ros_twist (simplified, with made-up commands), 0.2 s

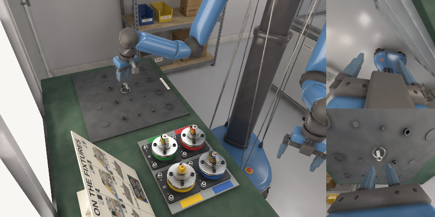R 418 -517 83, -11 -31 -95, 95 -32 0, 31. L 476 240 47, 0 0 -100, 0 -100 0, 94. Base. Camera 1133 81 704, -66 -36 -66, -49 87 2

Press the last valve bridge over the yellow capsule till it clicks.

right_twist: {linear: {x: -0.006, y: -0.006, z: -0.019}, angular: {x: 0.01, y: -0.01, z: -0.03}}
right_gripper: {position: 0.031}
left_twist: {linear: {x: 0.000, y: 0.000, z: 0.000}, angular: {x: 0.00, y: 0.00, z: 0.00}}
left_gripper: {position: 0.094}
cmd_vel: {linear: {x: 0.000, y: 0.000}, angular: {z: 0.00}}
